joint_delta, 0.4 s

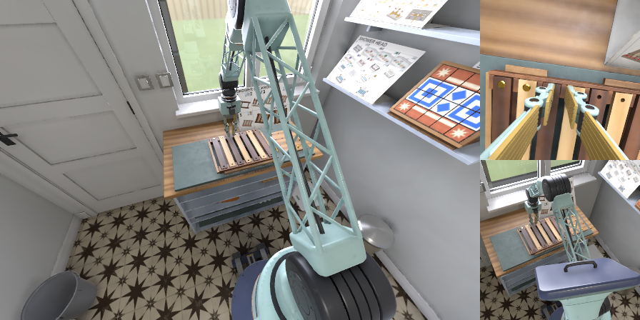R joints 2 50 88 0 42 -2, 904 -32 77, 0 0 -100, 0 -100 0, 24. Torso joints 160. Camera 54 185 749, 64 -21 -74, -32 -95 0

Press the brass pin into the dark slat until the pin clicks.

R520472523491504487501
